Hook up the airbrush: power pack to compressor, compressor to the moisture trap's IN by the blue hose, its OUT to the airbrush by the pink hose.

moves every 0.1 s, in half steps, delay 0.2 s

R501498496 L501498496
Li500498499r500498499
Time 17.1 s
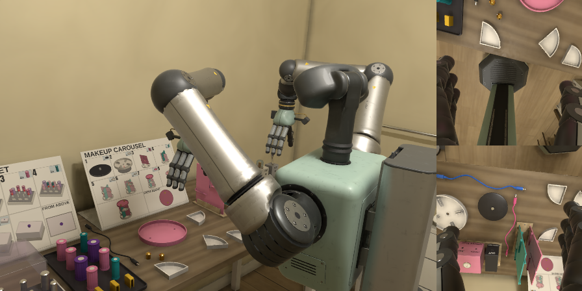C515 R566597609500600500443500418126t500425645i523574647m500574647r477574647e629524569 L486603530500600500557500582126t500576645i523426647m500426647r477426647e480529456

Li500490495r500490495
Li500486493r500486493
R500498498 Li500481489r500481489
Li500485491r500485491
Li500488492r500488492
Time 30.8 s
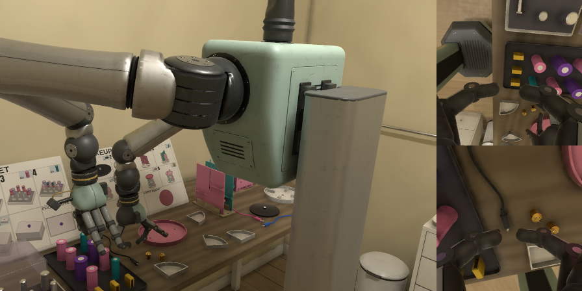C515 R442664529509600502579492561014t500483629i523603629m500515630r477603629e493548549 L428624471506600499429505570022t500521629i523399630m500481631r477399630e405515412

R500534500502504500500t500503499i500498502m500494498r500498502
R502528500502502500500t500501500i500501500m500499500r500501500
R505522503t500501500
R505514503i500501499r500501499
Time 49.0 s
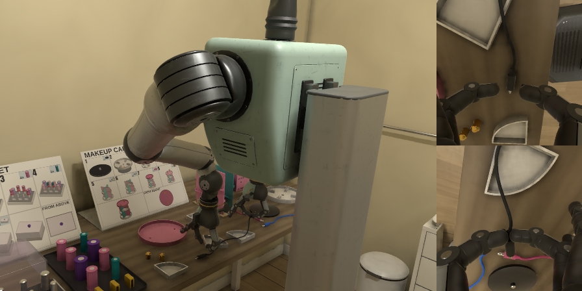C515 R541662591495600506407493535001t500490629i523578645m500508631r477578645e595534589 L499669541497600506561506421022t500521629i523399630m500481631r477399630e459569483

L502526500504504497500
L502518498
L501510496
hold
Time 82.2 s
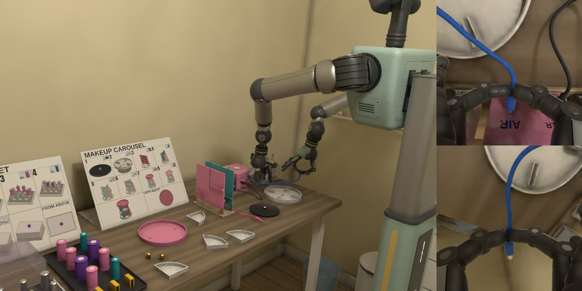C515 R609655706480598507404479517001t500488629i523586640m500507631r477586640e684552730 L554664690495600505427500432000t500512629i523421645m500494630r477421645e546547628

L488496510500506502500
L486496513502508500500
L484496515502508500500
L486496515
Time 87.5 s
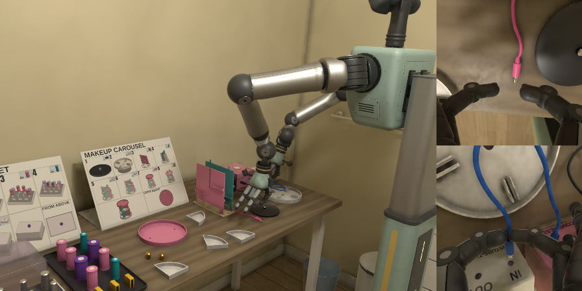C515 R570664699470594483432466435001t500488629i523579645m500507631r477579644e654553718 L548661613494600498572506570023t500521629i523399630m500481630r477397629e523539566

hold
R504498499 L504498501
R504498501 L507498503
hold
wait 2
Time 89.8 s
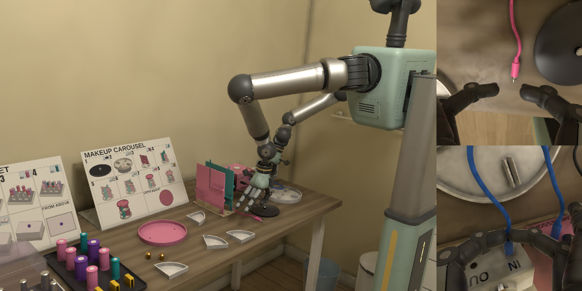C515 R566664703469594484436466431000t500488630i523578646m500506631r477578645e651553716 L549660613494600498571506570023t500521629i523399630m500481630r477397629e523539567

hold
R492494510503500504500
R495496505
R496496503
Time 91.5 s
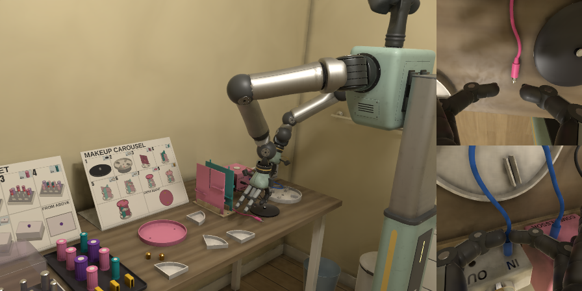C515 R566663703468593484437467429006t500486629i523592638m500509629r477590639e652553717 L549661613494600498571506570023t500521629i523399630m500481630r477397629e523539567

R546450494t500498500i500505496r500504496 Le502506498
R563444487500502500500
R579452476500512498500i500501499m500499500r500502498
R592460468501524496500r500502498
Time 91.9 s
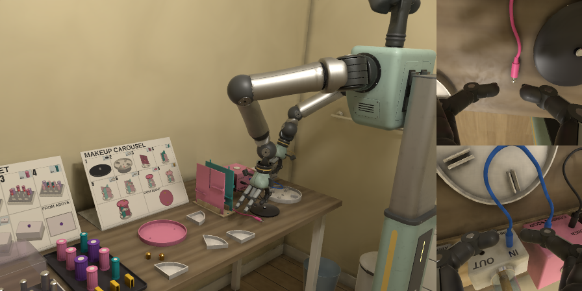C515 R574655701468593485437467430023t500479629i523602629m500520630r477600631e658547722 L549661613494600498571506570023t500521629i523399630m500481630r477397629e523539566

R602470468501536492500
R605480474500546490500i500503498e560494520
R606490481500552490500e555498515
R608496491500552490500i500502498r500503498e557504510
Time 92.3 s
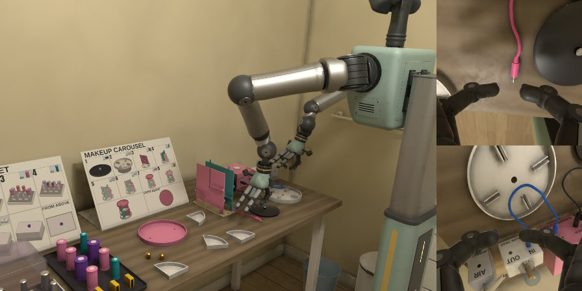C515 R594647695469595492422470445022t500479629i523600631m500519630r477598633e673543730 L549661613494600498571506570023t500521629i523399630m500481630r477397629e523540566

R611500495498550490500e560506508
R611502497498550490500r500504496e560506506
R609502497496552489500e556502505
R599500497496552490500
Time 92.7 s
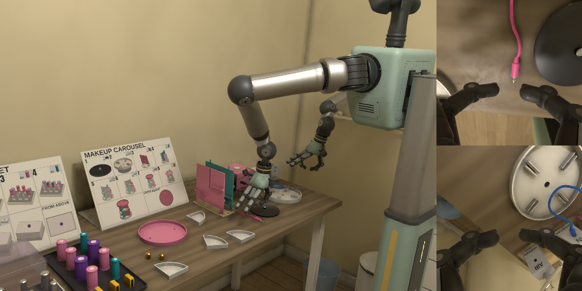C515 R617646694475597503405476479022t500479629i523603629m500519630r477600632e687543733 L549661613494600498571506570023t500521629i523399630m500481630r477397629e523540566

R585502497494550491500
R569502498494546491500
R553502499497538492500
R536502500497528496500
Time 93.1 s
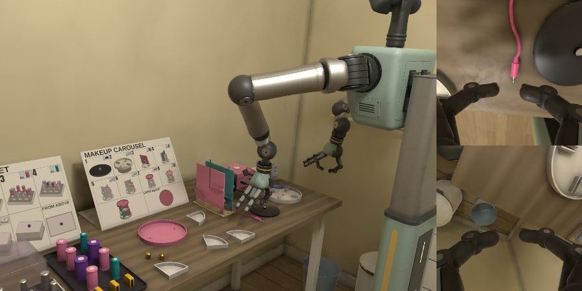C515 R637647693484598507403483517022t500479629i523603629m500519630r477602629e699544733 L549660613494600498571506570023t500521629i523399630m500481630r477397629e523540566

R520502499498514498500
hold
hold
hold
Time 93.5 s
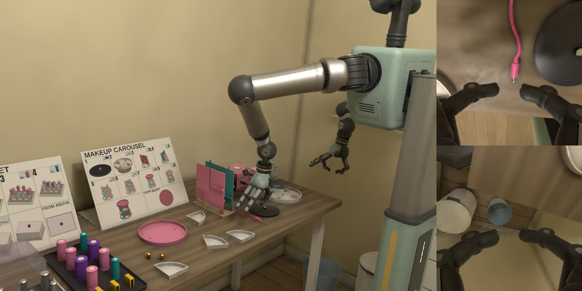C515 R644647693488599508407486534022t500479629i523603629m500519630r477602629e704545733 L549661613494600498571506570023t500521629i523399630m500481630r477397629e523540566

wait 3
R500498500
hold
hold
R502500498
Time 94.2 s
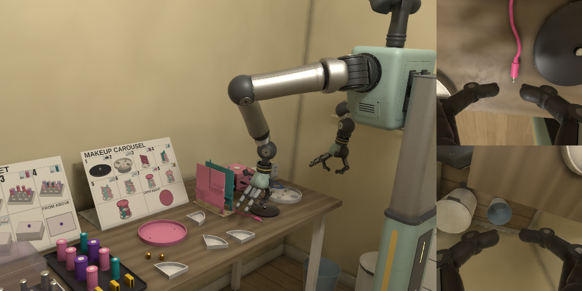C515 R644647694488599508407486533022t500479629i523603629m500519630r477602629e704545733 L549661613494600498571506570023t500521629i523399630m500481630r477397629e523540566

L500500500t500498500m500501500
L497510505t500494500m500505500
L494520511502498502500
L494532513505496505500t500499499m500502499
L494542513505494507500t500496498i500501501m500506497r500502502
L495542509505496505500t500499500i500499499m500501500r500500499
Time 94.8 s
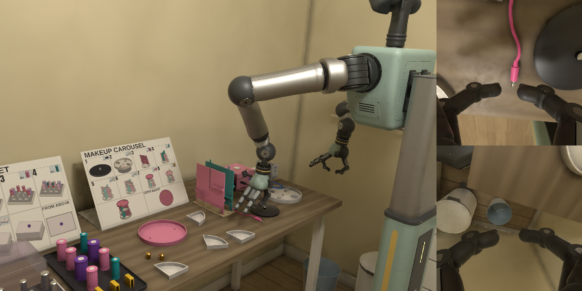C515 R644647693488599508407486533022t500479629i523603629m500519630r477602629e704545733 L548663615493600499571506570015t500517629i523399630m500484630r477397629e523541567

L499536504505496505500t500499499i500499499m500504499r500501500
L502528500505496505500t500501501i500498498m500499502r500499499
L502520498t500500501
L497514492502498502500m500498501r500497498
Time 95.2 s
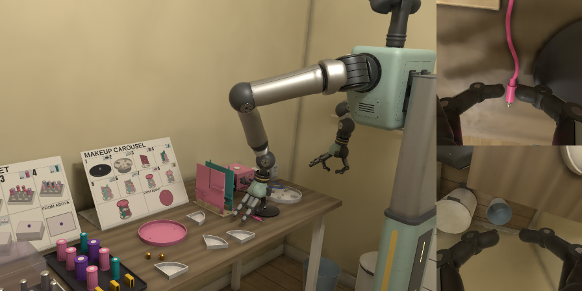C515 R644647694488599508407486533022t500479629i523603629m500519630r477602629e704545733 L547672617489599502568506573011t500516628i523399631m500487629r477400632e524547570

L492512491i500497497r500496496
L490512488500496502500r500498498
L492512489
L495508493
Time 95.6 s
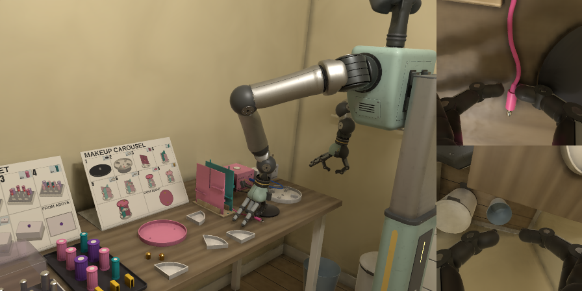C515 R644647694488599508407486533022t500479629i523603629m500519630r477602629e704545733 L546675616488599504567505574012t500516629i523399631m500486630r477399631e525548569

hold
L502502500498500500500
L502500500
hold
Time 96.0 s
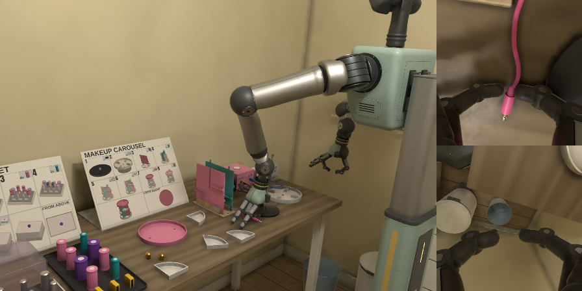C515 R644647694488599508407486533022t500479629i523603629m500519630r477602629e704545733 L544677615488599504566506575011t500515629i523399631m500486630r477398629e525549569

Lt500501501
hold
Lt500499500i500498498m500501500
L502500498t500495500m500505500
hold
Lm500505500
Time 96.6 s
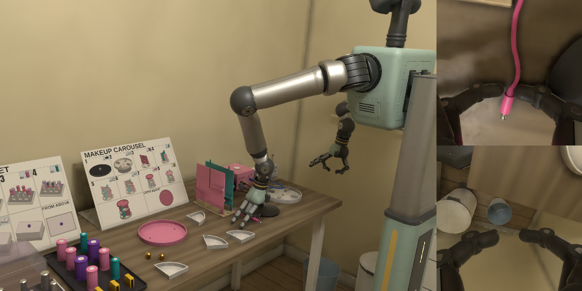C515 R644647694488599508407486533022t500479629i523603629m500519630r477602629e704545733 L544677615488599503566506575009t500514629i523400631m500487630r477398629e525549569

Lt500499499i500498498m500503498
Lt500495497i500501500m500509494r500504504
Lt500492495i500503503m500515491r500506505
Lt500491494i500505504m500516490r500506505
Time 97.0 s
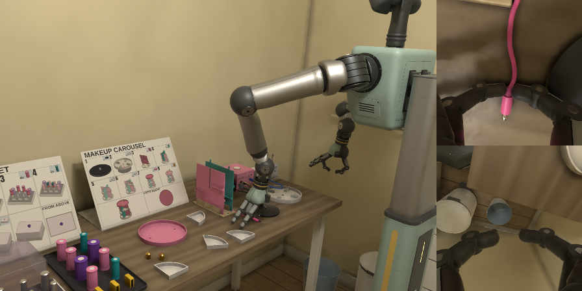C515 R644647694488599508407486533022t500479629i523603629m500519630r477602629e704545733 L544677615487599503566506575004t500512629i523400632m500490631r477398629e525549569

Li500505504m500515491r500506505
L500496500t500494497i500506504m500510495r500506505
L500492500t500496498m500506497r500507505
L500486500t500495498i500504503m500508496
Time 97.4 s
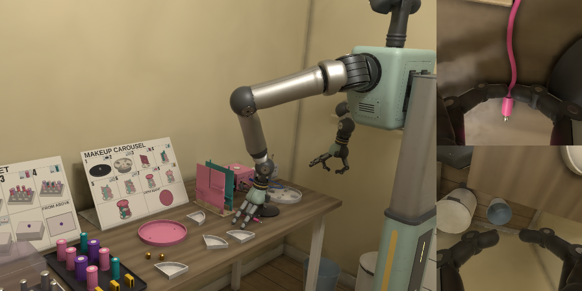C515 R644647694488599508407486533022t500479629i523603629m500519630r477602629e704545733 L544677615487599503566506575002t500511628i523408638m500491630r477405635e525549569

L502482500t500494497i500505503m500510494r500504503
L502476498t500495497m500509495r500505503
L500472498t500496498i500502501m500507496r500504502
L500466498i500502501r500502501
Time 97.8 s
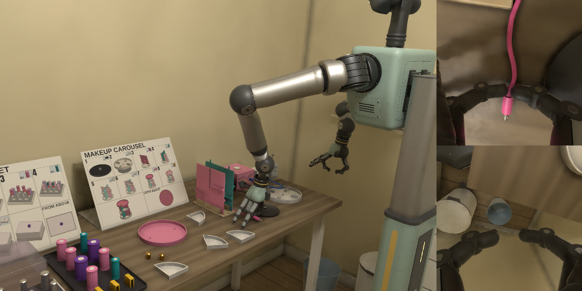C515 R644647694488599508407486533022t500479629i523603629m500519630r477602629e704545733 L544674615487599503566506575002t500511629i523413641m500491630r477410639e525548568

L502466498i500503501r500503501
L502478500r500504502
L502492500i500503501r500504502
Li500504502r500504502
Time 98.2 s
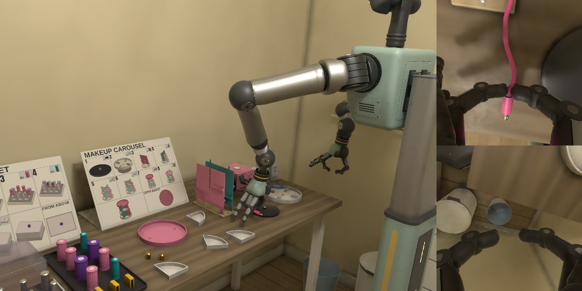C515 R644647693488599508407486533022t500479629i523603629m500519630r477602629e704545733 L544667615487599503566506575002t500511629i523417643m500491630r477416642e524544565

hold
hold
Li500502501r500503501
L502486500
L506466499500500498500e495480497
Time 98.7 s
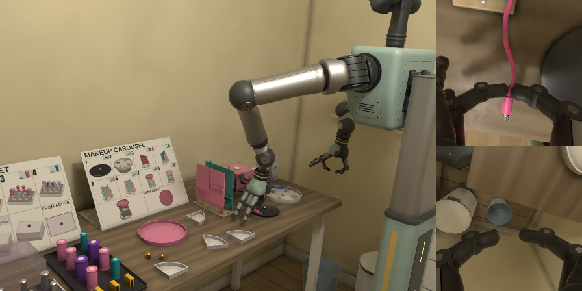C515 R644647694488599508407486533022t500479629i523603629m500519630r477602629e704545733 L544667615487599503566506575002t500511629i523421645m500491630r477420644e524544565

L510438500499502496500e494466491
L514412500499502494500e492452479
L514396502497502494500t500495497m500508495
L516396501497502492500t500494497m500510495
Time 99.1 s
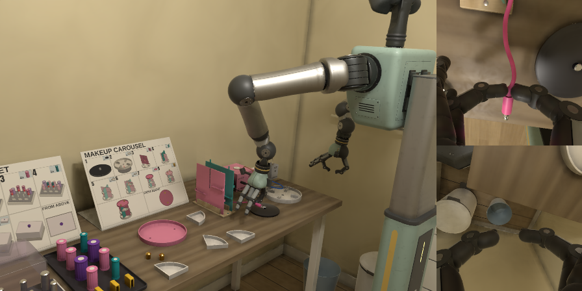C515 R644647694488599508407486533022t500479629i523603629m500519630r477602629e704545733 L546657615490599503567505574002t500511629i523422645m500491630r477422645e523539563

L515398504496502490500t500493496m500511494
L513402504494500487500t500492495m500513492
L511406504489498484500t500491494m500514491
L509408505487496482500t500490494m500515490
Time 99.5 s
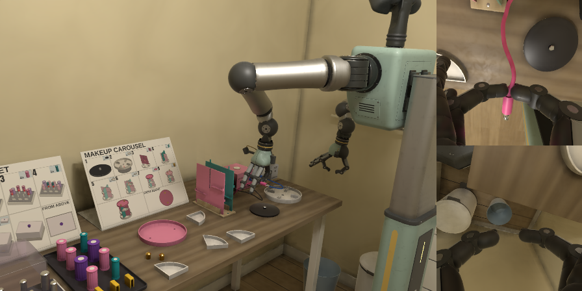C515 R644647693488599508407486533022t500479629i523603629m500519630r477602629e704545733 L549635615496600501568502573002t500511629i523422645m500492630r477422645e522529558

L507414507489492486500e498450511
L507422507490488492500e499444520
L507430507491480495500e499440518
L509436505491470497500e502448514
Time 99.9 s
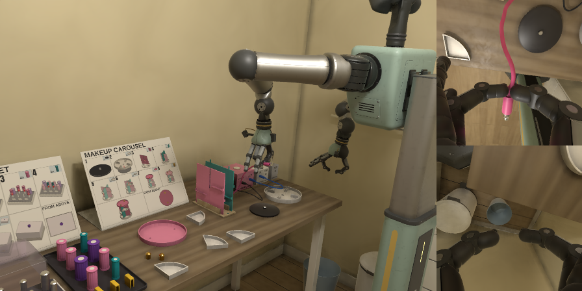C515 R644647694488599508407486533022t500479629i523603629m500519630r477602629e704545733 L550616617507600494564500576001t500510628i523422645m500492630r477422645e522520557

L509434507492458499500e504446513
L512438508490446502500e504452513
L515442514490436504500e508448521
L517450517491424506500e508456523
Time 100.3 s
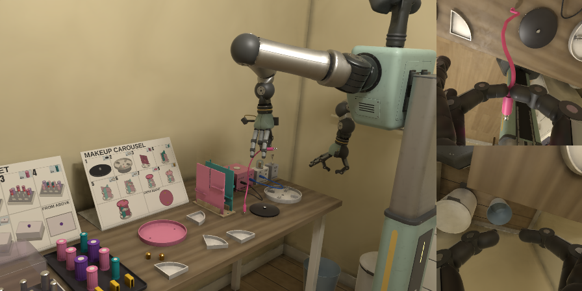C515 R644647694488599508407486533022t500479629i523603629m500519630r477602629e704545733 L552602618510599491542504590001t500510629i523422645m500492630r477422645e523508559

L520462523489418508500e503470528
L529474527489414508500e505472542
L537480536489414508500e508464556
L544482543487412508500e507468566
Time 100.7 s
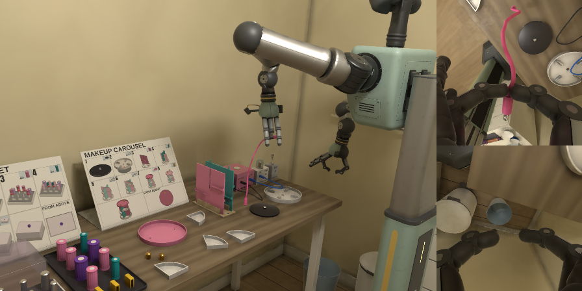C515 R644647693488599508407486533022t500479629i523603629m500519630r477602629e704545733 L556593622511599489486512598001t500510628i523422645m500492630r477422645e524499564

L549488548487408508500e509480574
L552494552488408510500
L552496552488408510500
L551498550490408510500
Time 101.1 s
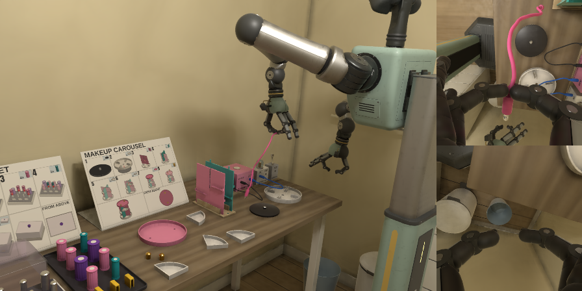C515 R644647694488599508407486533022t500479629i523603629m500519630r477602629e704545733 L565590632512599488427517566000t500510628i523422645m500492630r477422645e526492577

L551502550490404512500e515502573
L552504552488404512500e520504578
L550504552490406512500e521508572
L547502547490412510500e519512562
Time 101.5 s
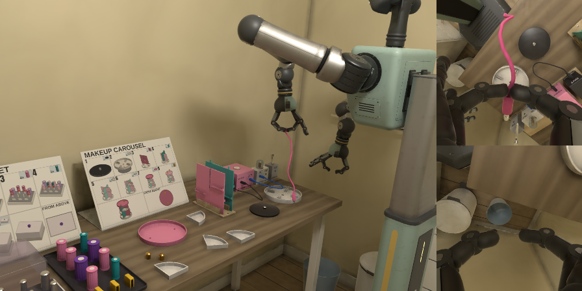C515 R644647694488599508407486533022t500479629i523603629m500519630r477602629e704545733 L576590644512598487401512503000t500510628i523422645m500492630r477422645e529492593

L542502541490414510500e520512557
L537502538492418510500e521510549
L536502534492420510500e526494544
L534502531492424510500e525492540
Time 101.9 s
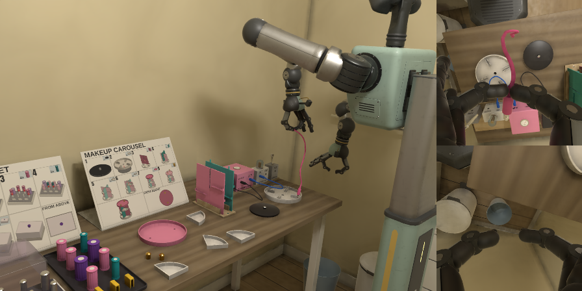C515 R644648694488599508407486533022t500479629i523603629m500519630r477602629e704545733 L587591656512598487424501435000t500510628i523422645m500492630r477422645e535495610

L529502525492430510500e518504535
L524502520493440507500e511512527
L517502513497456505500e507510517
L511502506498468502500
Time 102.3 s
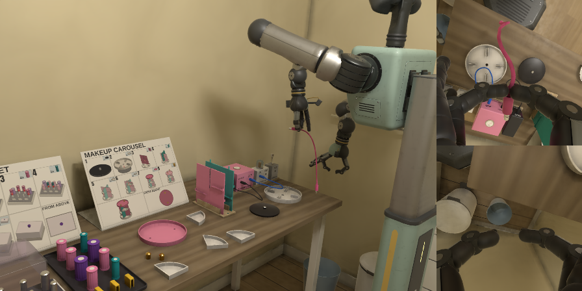C515 R644647694487599508407486533022t500479629i523603629m500519630r477602629e704545733 L593592661512598487462492408000t500510628i523422645m500492630r477422645e539494617

L506500501498480502500
Lt500493496i500501500m500511494r500501500
Lt500496498m500507497
hold
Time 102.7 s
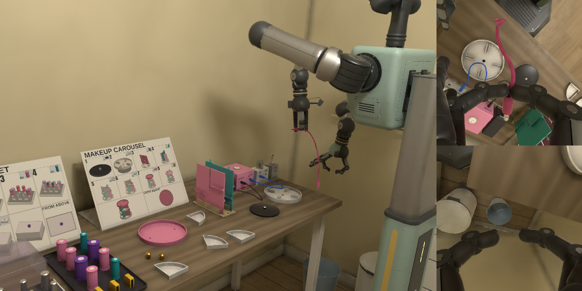C515 R644647694488599508407486533022t500479629i523603629m500519630r477602629e704545733 L595592663512598487483489402000t500510629i523422645m500492630r477423645e540496620

Lr500499500
hold
hold
L499500494
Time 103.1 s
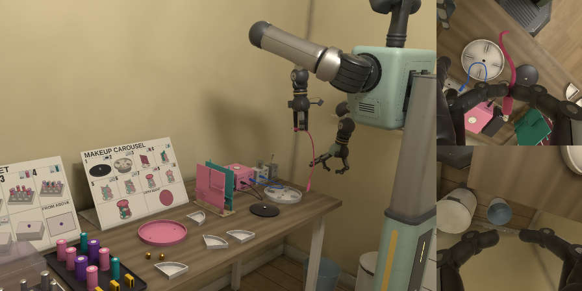C515 R644647694488599508407486533022t500479629i523603629m500519630r477602629e704545733 L595592663512598487483490402001t500510629i523423645m500491631r477423645e540496620

hold
hold
L499498496
hold
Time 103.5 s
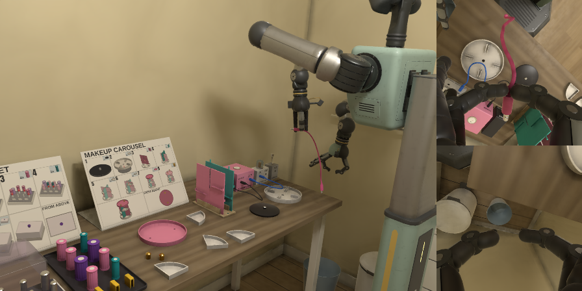C515 R644647694488599508407486533022t500479629i523603629m500519630r477602629e704545733 L595592663512598487483490402001t500510629i523423645m500491631r477422645e540496620

hold
L500498498
hold
hold
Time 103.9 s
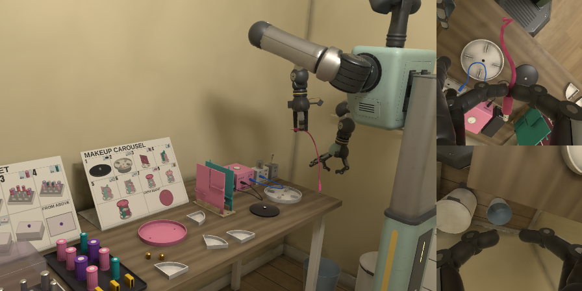C515 R644647694488599508407486533022t500479629i523603629m500519630r477602629e704545733 L594592663512598487483490402001t500510629i523423645m500491631r477422645e540496619

hold
hold
hold
hold
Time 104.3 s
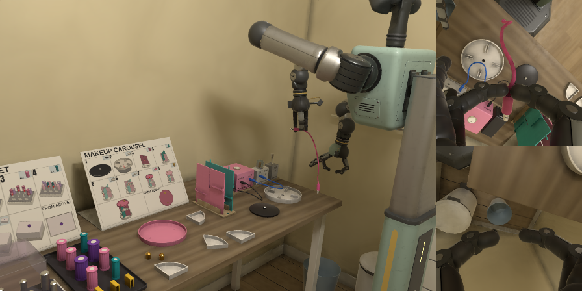C515 R644647694488599508407486533022t500479629i523603629m500519630r477602629e704545733 L594592663512598487483490402001t500510629i523423645m500491631r477422645e540496619

hold
hold
hold
hold
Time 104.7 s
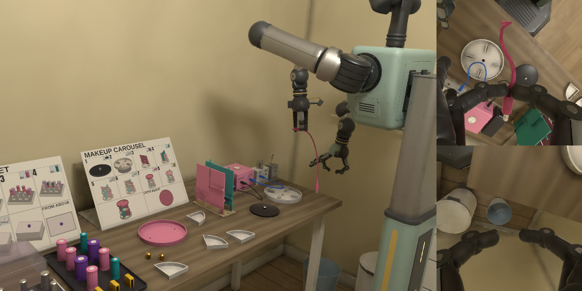C515 R644647694488599508407486533022t500479629i523603629m500519630r477602629e704545733 L594592663512598487483490402001t500510629i523423645m500491631r477422645e540496619

hold
hold
hold
hold
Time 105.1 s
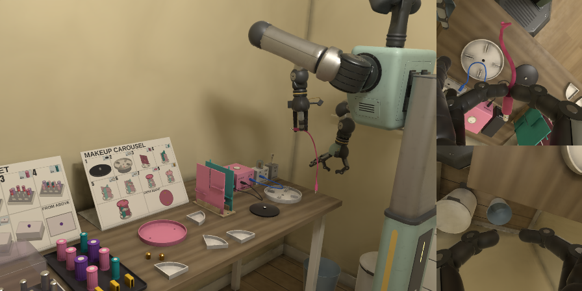C515 R644647694488599508407486533022t500479629i523603629m500519630r477602629e704545733 L594592663512598487483490402001t500510629i523423645m500491631r477422645e540496619

hold
hold
hold
hold
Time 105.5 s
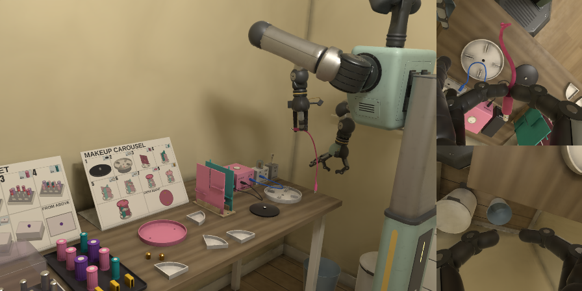C515 R644647694488599508407486533022t500479629i523603629m500519630r477602629e704545733 L594592663512598487483490402001t500510629i523423645m500491631r477422645e540496619

hold
hold
L504512497500498500500
L506526499500496500500
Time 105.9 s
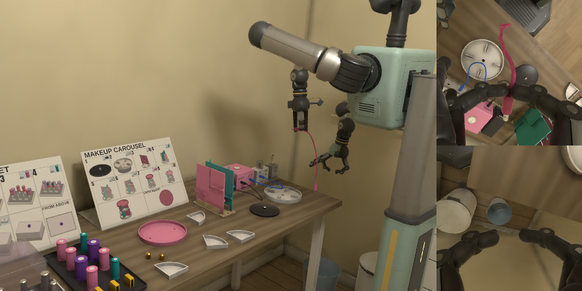C515 R644647694488599508407486533022t500479629i523603629m500519630r477602629e704545733 L594592663512598487483490402001t500510629i523423645m500491631r477422645e540496619

L508538501
L508546501500498500500
L503548495500494500500
L498546486500490500500
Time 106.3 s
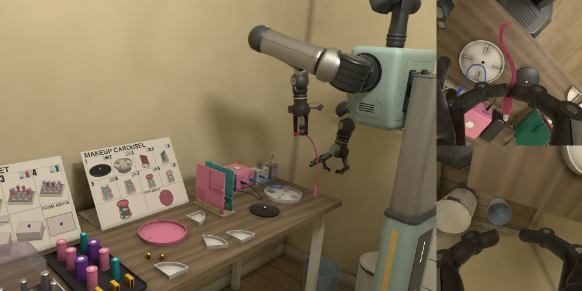C515 R644647694488599508407486533022t500479629i523603629m500519630r477602629e704545733 L596599663513598487485489402001t500510629i523423645m500491631r477422645e540499622

L487534470500490502500
L476524453500488502500e476508468
L471516436501486504500
L467516427501486504500
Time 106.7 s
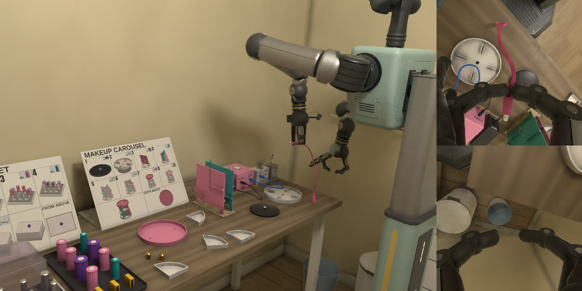C515 R644648694487599508407486533022t500479629i523603629m500519630r477602629e704545733 L594608660512598488492489401001t500510629i523423645m500491631r477422645e538506622

L467520425503486504500
R497498496 L465524427503484506500
R492502487 L468528431503484506500
R484506478500502500500e465508500 L472534430503484508500
